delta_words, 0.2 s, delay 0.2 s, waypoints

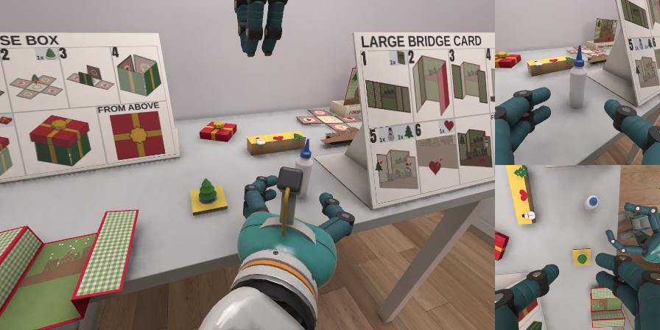R 7 7 326, 0 100 0, 27 0 -96, 41, tips 0 -30 145, 12 28 146, -12 28 147. L 70 193 227, 32 20 93, 95 0 -32, 60, tips 0 39 146, 12 -38 147, -12 -38 147. Base. Head -38 32. Camera 262, 0 53 85, 100 0 0

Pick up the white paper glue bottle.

R right 0 tipaway 0 close 1t500500500i500501500m500500500 L right 1 down 1 away 3 tipaway 0 open 1t500501500i500500500m500500500 B500500500
